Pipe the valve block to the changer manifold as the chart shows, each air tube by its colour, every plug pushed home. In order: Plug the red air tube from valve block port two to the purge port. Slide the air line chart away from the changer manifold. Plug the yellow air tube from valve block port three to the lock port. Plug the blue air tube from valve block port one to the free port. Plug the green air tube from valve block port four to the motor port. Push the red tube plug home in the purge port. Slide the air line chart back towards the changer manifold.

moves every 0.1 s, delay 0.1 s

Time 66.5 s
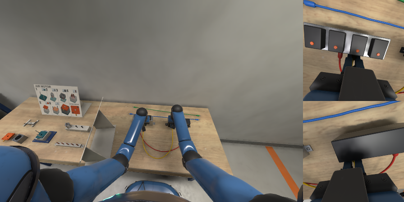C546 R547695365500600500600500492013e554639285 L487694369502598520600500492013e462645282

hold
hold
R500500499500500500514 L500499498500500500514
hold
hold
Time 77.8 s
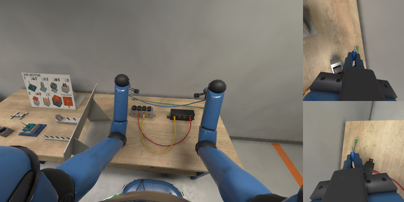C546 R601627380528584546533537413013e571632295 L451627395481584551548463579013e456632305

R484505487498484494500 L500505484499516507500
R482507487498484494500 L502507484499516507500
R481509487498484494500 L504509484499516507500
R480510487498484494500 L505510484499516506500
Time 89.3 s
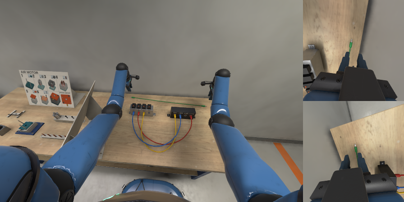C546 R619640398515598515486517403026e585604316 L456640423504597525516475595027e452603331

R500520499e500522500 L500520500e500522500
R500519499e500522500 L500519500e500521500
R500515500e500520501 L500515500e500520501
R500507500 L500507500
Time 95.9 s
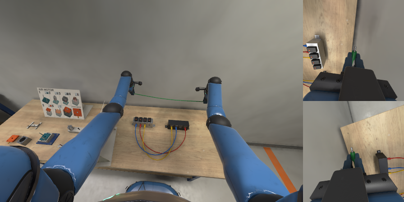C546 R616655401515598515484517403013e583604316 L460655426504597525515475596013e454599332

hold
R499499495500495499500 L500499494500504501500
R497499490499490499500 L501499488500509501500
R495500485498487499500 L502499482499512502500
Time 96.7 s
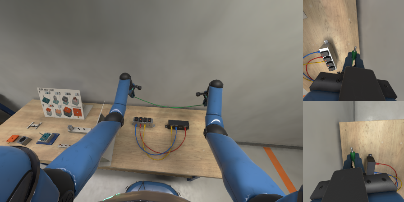C546 R612655392512598517516514402013e581617308 L461654415506597522543478587013e454613324

R491503482498482499500 L504503477497516502500
R490504482498482499500 L506505477498515502500
R489506482498483499500 L507507476498515503500
R488509482498483499500 L508508476498516503500
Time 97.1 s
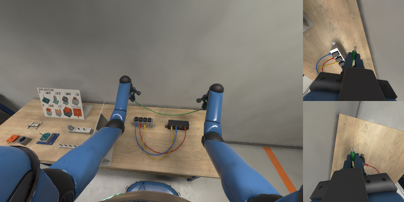C546 R608657384509598517542512410013e579624302 L463657404507598517564483575013e455621318

R486511482498483499500 L509510476498516502500
R484512483498482499500 L511513475497516502500
R483514483498482498500 L512515475497516503500
R482516483498483498500 L513516475498515503500
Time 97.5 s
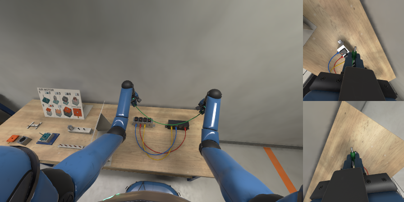C546 R601662376507598517565508424013e575632294 L468662394507599512581488558013e457627311

R481517483498483499500 L514517475498515502500
R480518483498483499500 L516518475498516502500
R478519483499483499500 L517519474498516502500
R476521483499482499500 L519522474498516502500
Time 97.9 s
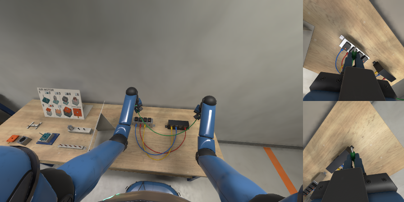C546 R592670369505599516583505444013e570638286 L475670383505600508593492537013e460634302

R474523483498482499500 L521524474498515502500
R471526483498483499500 L524525473498515503500
R469527483498483499500 L525527472498516503500
R468528483498483499500 L526528472498516502500
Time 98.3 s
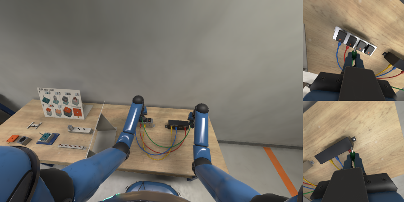C546 R580682361503599514595502468013e565644276 L485682371502600504599497514013e463639293

R469528484498483499500 L526528474498515502500
R472528487499485499500 L523529478498513502500
R478528491499489500500 L519529484499510501500
R486527497499493500500 L513527493499506500500
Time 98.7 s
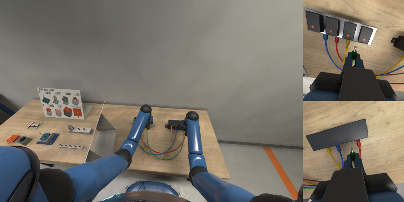C546 R568694355501599512599500489013e561647269 L496695362500600501600500494013e466642287

R493523502 L507523501
R498517504 L503517503
R499511503 L502511503
R499506501 L501505501
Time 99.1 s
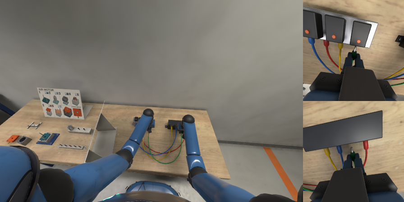C546 R566703356501599512600500492013e560647269 L498703362500600500600500492013e467641288

L500501500
R500500500 L500500499
L500500500
hold
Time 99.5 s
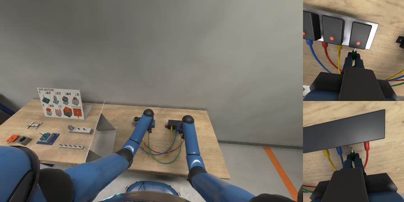C546 R566703357501599512600500492013e560647270 L498703362500600500600500492013e467641288

hold
R500499500
hold
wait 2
R502500503 L498499502
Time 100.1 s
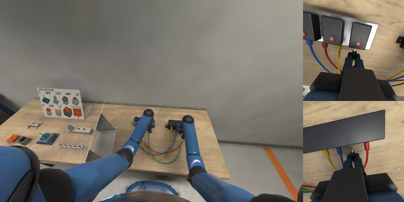C546 R566703357501599512600500492013e560647270 L498703362500600500600500492013e467641288

R504500507 L497499505
R503499507 L498499506
R501499505 L500500505
R500500504 L500500504
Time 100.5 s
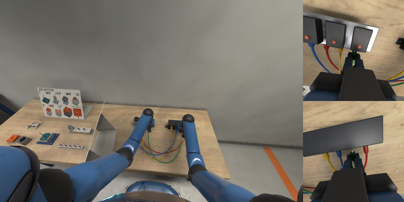C546 R567703359501599512600500492013e561646272 L497703364500600500600500492013e467640290

R500500504 L500499504
R500499504 L500499504
R501499505 L500500504
L500499504
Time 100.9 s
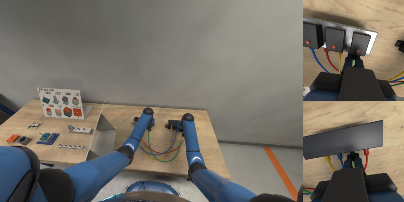C546 R567703361501599512600500492013e561645275 L497703366500600500600500492013e468639292

hold
R500499502501500500500
hold
L500500503
R501499507 L500499507
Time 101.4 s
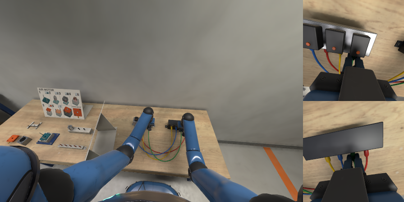C546 R567703361501599512600500492013e561645275 L497703367500600500600500492013e468639293

R501499512 L501499511
R501499514 L501499514
R501499514 L501499514
R502500514 L501500514
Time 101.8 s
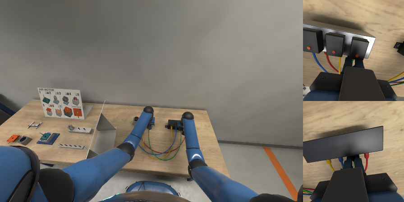C546 R567703364501599510600500492013e561643280 L497703370500600498600500492013e469637298

R502500514 L501500514
hold
hold
hold
R501499506 L501500506
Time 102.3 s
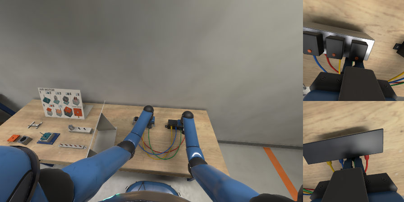C546 R567703366501599511600500492013e561643281 L497703371500600498600500492013e469636299

R500499501 L500499501
R500499499 L500499499
R500499498 L500499498
R500499498 L500499498
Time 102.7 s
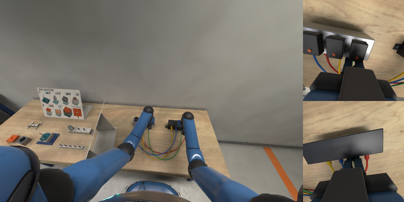C546 R567703363501599512600500492013e561644276 L497703368500600499600500492013e468638294

hold
hold
R500499498500500500514 L499499498500500500514
hold
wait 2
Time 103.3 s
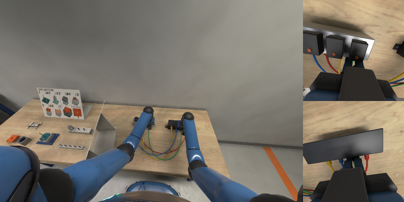C546 R567703363501599513600500492013e561644276 L497703368500600500600500492013e468638294

hold
hold
R500494499 L500495499
R500486500 L501486500
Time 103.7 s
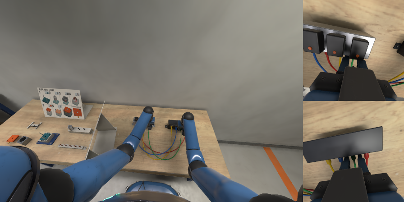C546 R567703363501599513600500492027e561644276 L497703368500600500600500492027e468638294

R500474498 L500474497
R499462492 L499462492
R499461488 L499461489
R499471490 L499470490
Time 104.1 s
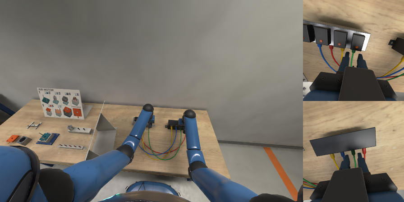C546 R567690361501599513600500492027e561645274 L497690366500600500600500492027e468639291

R499483494 L499483494
R500492498 L500492498
hold
hold
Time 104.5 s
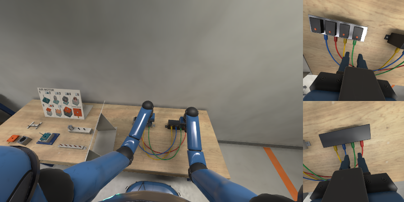C546 R567683359501599513600500492027e561645274 L497683364500600500600500492027e468640291

hold
R499499499
hold
hold
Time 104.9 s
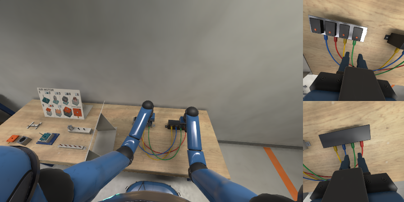C546 R567683359501599512600500492027e561645274 L497683364500600500600500492027e468640291

hold
R505506502502500500500
R511513503504500500500
R516519504506500499500
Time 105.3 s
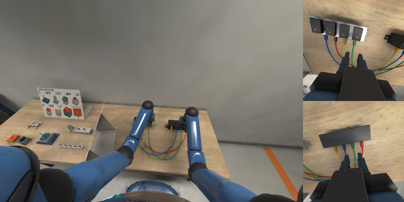C546 R569685359501599514600500492027e562645273 L497683364500600500600500492027e468640291

R518522505507500499500
R517524504507500499500
R514523504506500499497
R509520503
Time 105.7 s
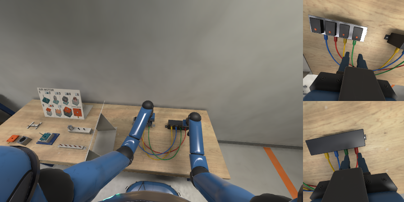C546 R576695361502597524600500492027e563647269 L497683364500600500600500492027e468640291

R503518502502500500495
R501515502
R500511501
R500505501
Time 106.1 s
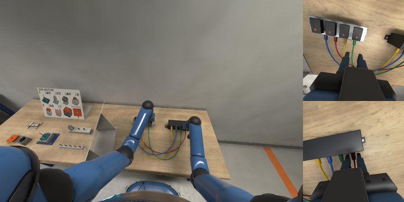C546 R577703362502597526600500492022e563647268 L497683364500600500600500492027e468640291

hold
hold
R500499499500500500478
hold
R500500500
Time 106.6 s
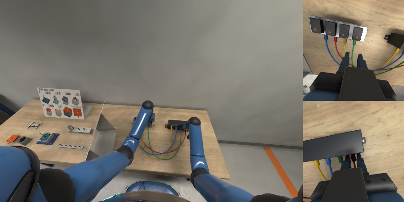C546 R577703362502597526600500492020e563647268 L497683364500600500600500492027e468640291

hold
hold
hold
R500500504
R501500507
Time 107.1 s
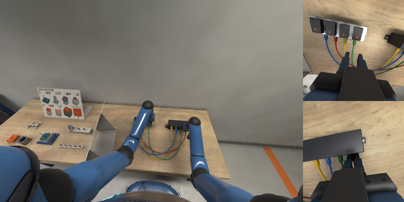C546 R577704363502597526600500492013e563647269 L497683364500600500600500492027e468640291

R501500510
R501500512
R501500512
R502500513
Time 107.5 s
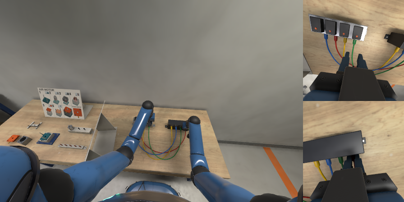C546 R577704365502597524600500492013e564646272 L497683365500600500600500492027e468640292

hold
hold
hold
R501500506
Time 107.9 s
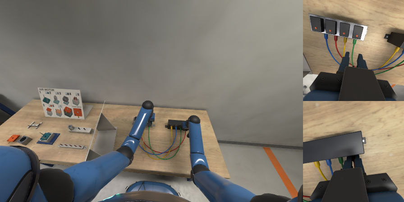C546 R578704365502597523600500492013e564646273 L497683365500600500600500492027e468640293

R500500501
R500500499
R500499497
hold
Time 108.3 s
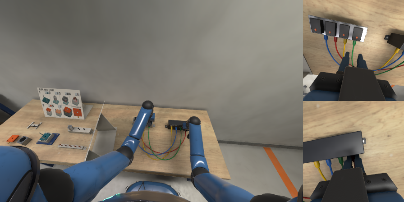C546 R577704362502597526600500492013e563647268 L497683364500600500600500492027e468640291

hold
R499499498500500500514
L500499499
hold
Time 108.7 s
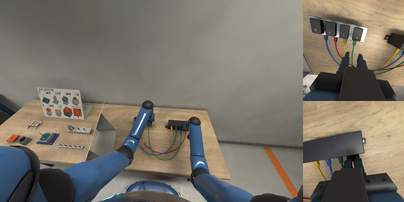C546 R577704363502596526600500492013e563647268 L497683364500600500600500492027e468640291

hold
hold
hold
R500499500
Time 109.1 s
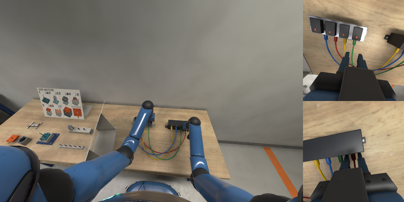C546 R577703362502597526600500492027e563647268 L497683364500600500600500492027e468640291

R500491500
R500480499
R500467494
R499460489
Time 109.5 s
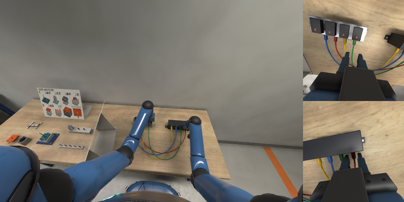C546 R577697362502597526600500492027e563647267 L497683364500600500600500492027e468640291

R499466490
R500477494
R500488497
R500495499
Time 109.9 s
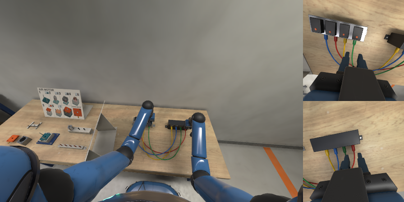C546 R577684358502596526600500492027e563648267 L497683364500600500600500492027e468640291

R500498500
hold
hold
hold
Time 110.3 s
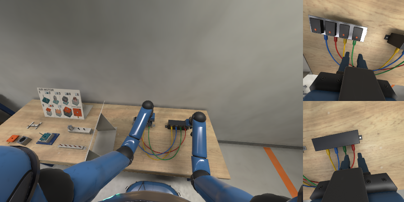C546 R577684358502597526600500492027e563647267 L497683364500600500600500492027e468640291

R504488499503500500500
R510474499507500499500
R514463498510500499500
R516457498511500499500
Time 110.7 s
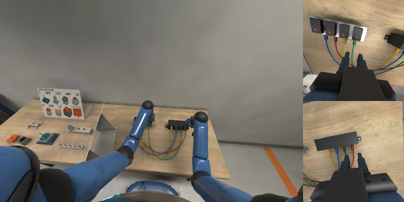C546 R580676358503594533600500492027e564648264 L497683364500600500600500492027e468640291

R518453498512500499500
R518452498513500499500
R518452498513501499500
R518452498512501499500
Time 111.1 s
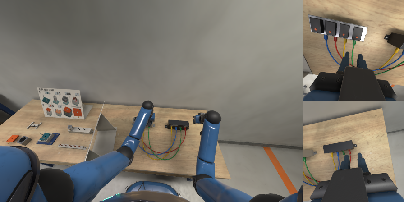C546 R588655357504586550600500492027e566648264 L497683364500600500600500492027e468640291

R518452498512500499500
R518452498513500498500
R518452498513500498500
R517452498512501499500
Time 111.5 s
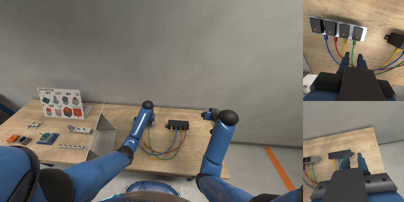C546 R596634356506575566600500492027e571647267 L497683364500600500600500492027e468640291

R517452498512501499500
R517453498512500499500
R515460498511500499500
R512469498508500499500
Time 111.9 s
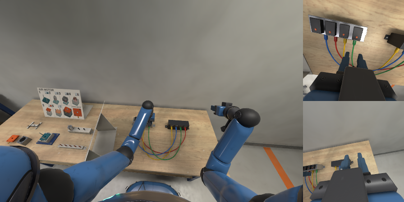C546 R603613355507562578600500491027e578644272 L497683364500600500600500492027e468640291

R506483499504500500500
R501494500502500500500
hold
hold
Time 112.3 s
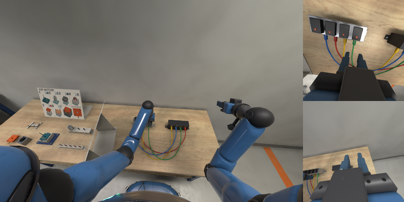C546 R605607355507557582600500491027e579643273 L497683364500600500600500492027e468640291

B499499500
B498496500
R501500499 B496492500
B494487500
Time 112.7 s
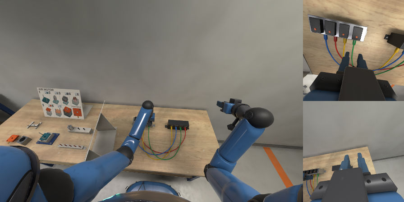C546 R605607355508557582600500491027e581643272 L497683364500600500600500492027e469640290

B492483500
B491479501
B489475501
B487472501
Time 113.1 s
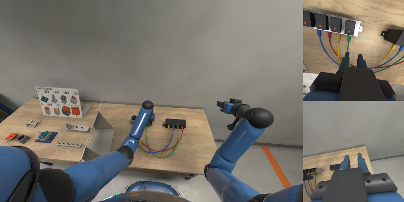C546 R605607355508557582600500491027e581643272 L497683364500600500600500492027e469640290

B485469501
B484466501
B482462501
B481460501
